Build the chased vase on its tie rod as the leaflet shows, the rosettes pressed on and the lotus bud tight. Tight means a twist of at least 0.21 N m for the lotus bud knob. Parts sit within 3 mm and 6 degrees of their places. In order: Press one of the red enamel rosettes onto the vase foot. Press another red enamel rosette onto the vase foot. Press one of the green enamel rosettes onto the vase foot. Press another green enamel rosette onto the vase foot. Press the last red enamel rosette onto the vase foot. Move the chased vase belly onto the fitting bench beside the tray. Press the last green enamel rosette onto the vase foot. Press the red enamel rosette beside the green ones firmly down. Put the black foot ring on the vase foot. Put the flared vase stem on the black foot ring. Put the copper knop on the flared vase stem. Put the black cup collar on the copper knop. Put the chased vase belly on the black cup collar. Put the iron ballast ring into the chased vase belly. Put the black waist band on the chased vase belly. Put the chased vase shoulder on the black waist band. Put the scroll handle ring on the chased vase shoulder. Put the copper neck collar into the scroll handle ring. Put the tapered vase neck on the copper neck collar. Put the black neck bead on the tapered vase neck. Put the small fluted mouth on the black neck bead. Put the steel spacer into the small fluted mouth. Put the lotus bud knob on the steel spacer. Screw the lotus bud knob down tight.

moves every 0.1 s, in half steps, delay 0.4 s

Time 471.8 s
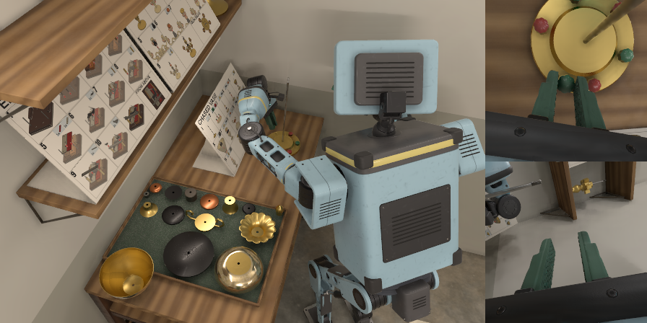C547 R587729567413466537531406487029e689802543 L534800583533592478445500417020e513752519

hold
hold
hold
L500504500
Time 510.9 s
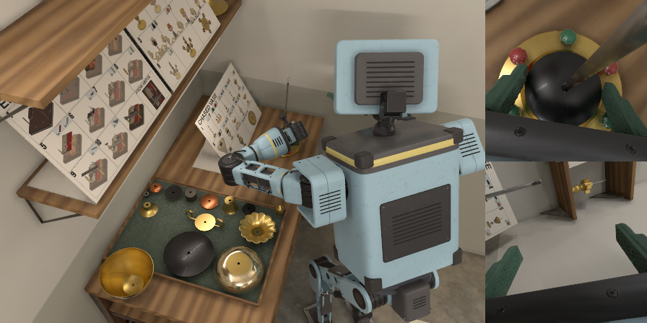C547 R587729567413466537531406487109e690801543 L542808571482578560596500530087e490768492

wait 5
L500500500500500500514
L499500498500500500509
hold
hold
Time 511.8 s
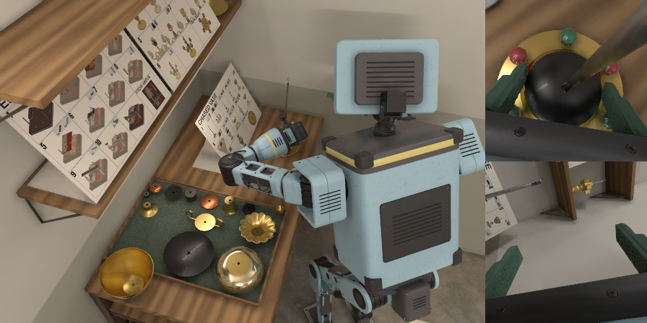C547 R587729567413466537531406487109e690801543 L542809571482578559595500530087e490768492

hold
L502490496
L504478489
L506460479
L506446471
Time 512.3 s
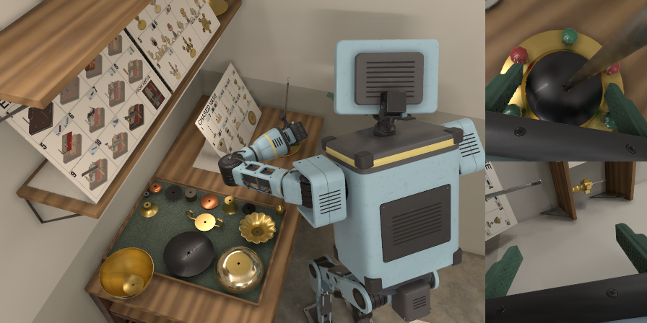C547 R587729567413466537531406487109e690801543 L542809571482578559595500530096e490768492

L501440462
L496440453497500500495
L483454448493502498500e473466473
L470472444490506498492
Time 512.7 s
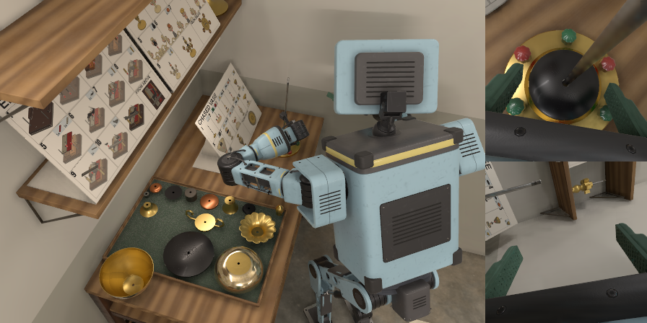C547 R587728567413466537531406487109e690801543 L543802568482578560596500530096e489765492

L451484439487508498500
L437488438486506496496
L425488438486506496500
L417492439487506498496
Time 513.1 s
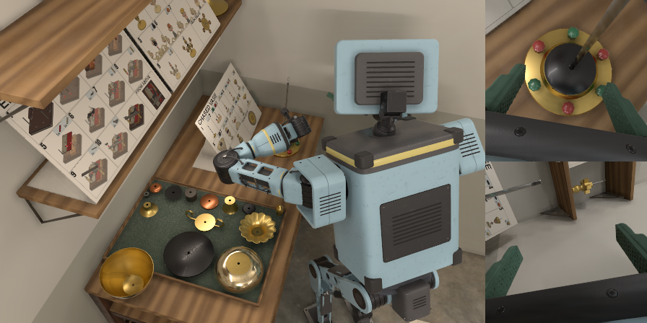C547 R587728567413466536532406487109e690801542 L541792559483580558596500529091e485761489

L415492439487506498500
L413492441486506496496
L416494444489502496500
L418496447493496498495
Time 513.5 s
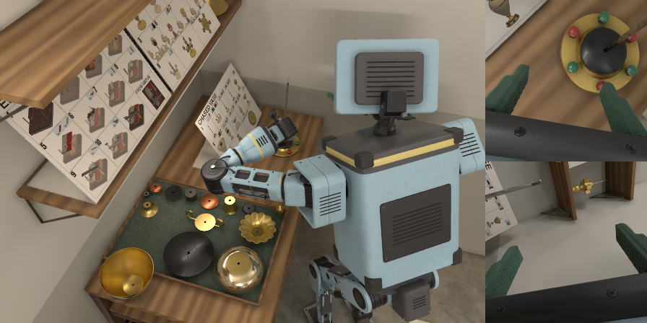C547 R587729567413466536531406487109e690801542 L528788545487585551597500524083e476754470

L421496450497490500500
L421494452498484501496
L418494455500480500500
L416494456501478502495
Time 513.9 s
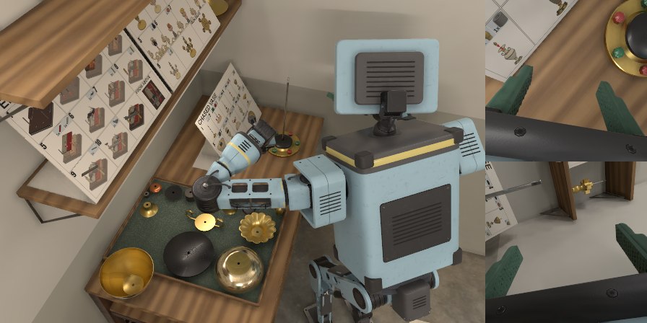C547 R587729567413466536531406487109e690801542 L508787531491590543598500521070e472745439

L415494458501480502500e520478437
L413494459501480502496
L412494458501480502500
L414496456500480500495
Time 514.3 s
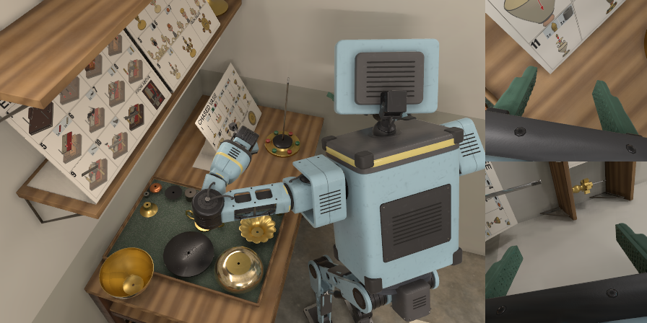C547 R587729567413466536531406487109e690801542 L490786520486590541595500533061e475737422

L418498458500480500500
L419500457501480502497e518492469
L419500454503480503500
L421498452503478503497
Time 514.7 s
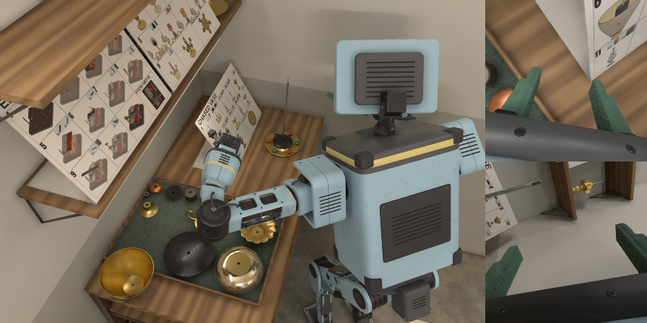C547 R587728567413466537531406487109e690801543 L474784512480589540589500545057e479734413

L419500444504478505500
L419502435507478508500
L420506427508476509500e528492462
L424510426508476509495
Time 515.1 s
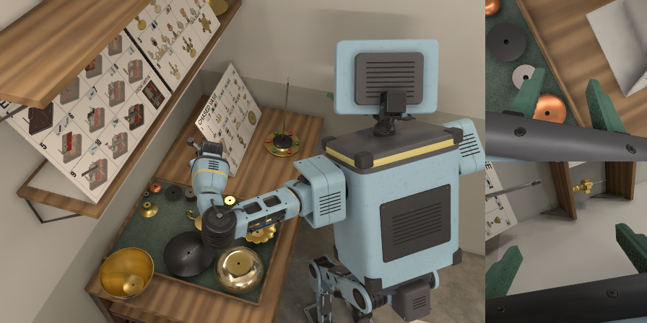C547 R587729567413466537531406487109e690802543 L454784501472589537580500559046e484731404

L424514431508476509500
L426516437507476508500
L429518453507476508500
L432520472507476508500e491512508
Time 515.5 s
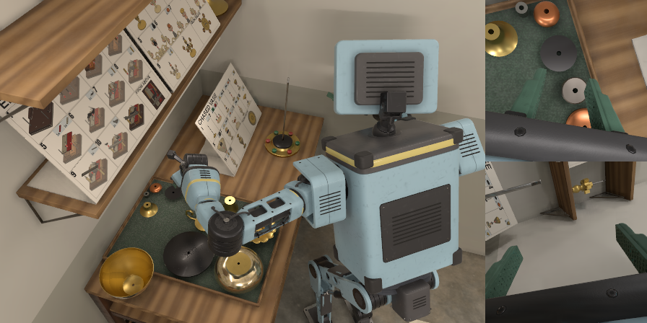C547 R587728567413466536531406487109e690802543 L436785487462585536569500573041e490728396

L445528492504482507500
L456538507502488506503
L469538514501492504500
L479528513501494502495
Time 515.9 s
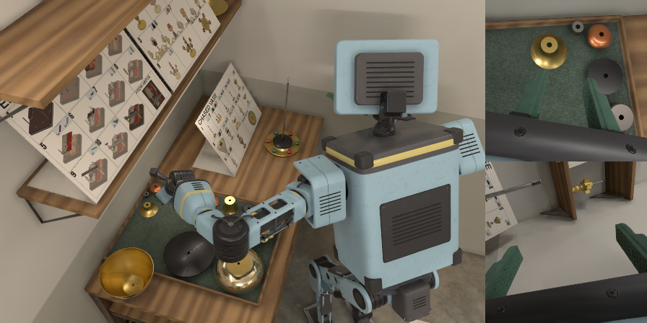C547 R587728567413466537531406487109e690801543 L420789475451581532555500584041e490728395

L490516506
hold
hold
hold
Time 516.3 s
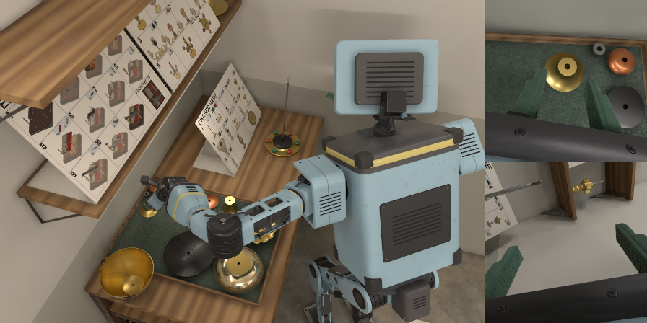C547 R587729567413466537531406487109e690802543 L412796476446579529547500588044e486731401

hold
L500502500
L498504501
L498506504
L495508504
L494508505
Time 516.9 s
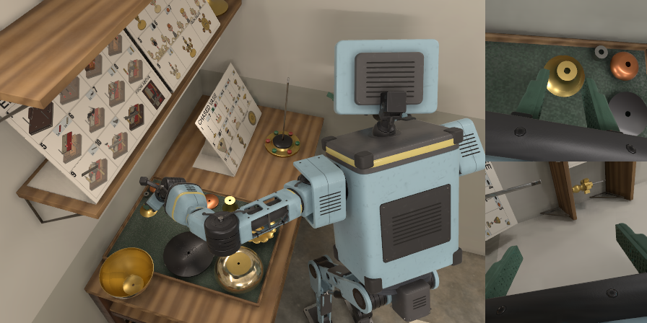C547 R587728567413466537531406487109e690802543 L411797476445579529546500589039e486732401

L494510505
L494510505
L495510504
L494508502
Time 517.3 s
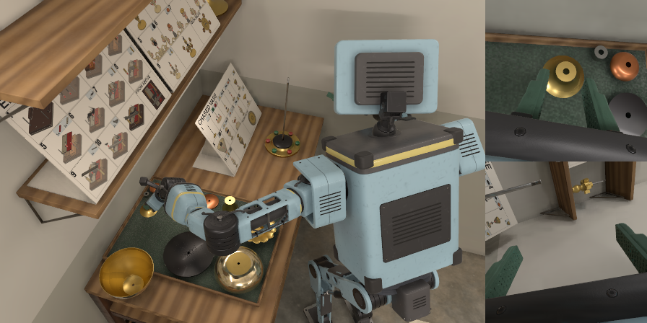C547 R587729567413466537531406487109e690802543 L410799477445579529546500589039e485732403

L493508504
L494508505
L495508507
L495508504500498503500
